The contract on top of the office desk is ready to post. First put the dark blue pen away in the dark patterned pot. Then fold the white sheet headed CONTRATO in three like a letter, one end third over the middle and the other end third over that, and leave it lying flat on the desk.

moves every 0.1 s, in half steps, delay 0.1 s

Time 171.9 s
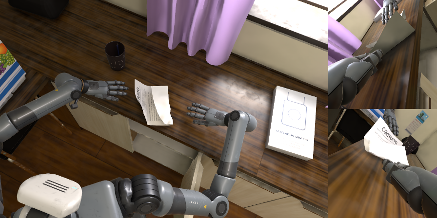C563 R561780366482597514415478547028t557603574i533643597m506652601r478644597e555748272 L443771393512598514403515479028t558397574i533357596m506347602r478356597e358713316

hold
hold
hold
R478488516501500502500 L504530469501498497500
R456474526501500504500e501496508 L510562437501496496500e464508481
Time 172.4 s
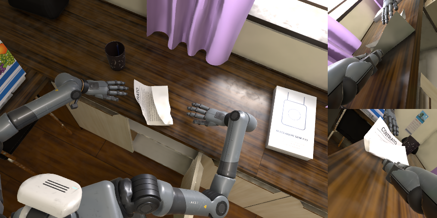C563 R560779368482597514415477547028t558603574i533643597m506652601r478644597e555748273 L443773391513598514404516478028t558397574i533357596m506347602r478356597e357714315

R435472501503502503500e496502476 L527570430500498494500e476508487
R424480469503504503500 L547560435
R425496460501504504500 L568548447501502497500
R430508469502504506500 L577530465
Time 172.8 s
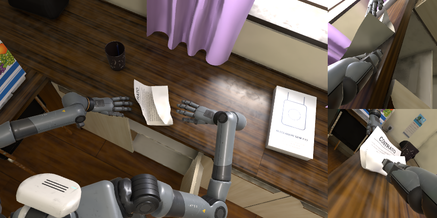C563 R544775364480597516416475549028t557603574i533643597m506652601r478644597e553750264 L453787377516598515404519478028t558397574i533357596m506347602r478356597e356715315

R433520485 L566518482
R437528496 L549508494
R447534499 L534502499
R458538500 L520502502e520498508
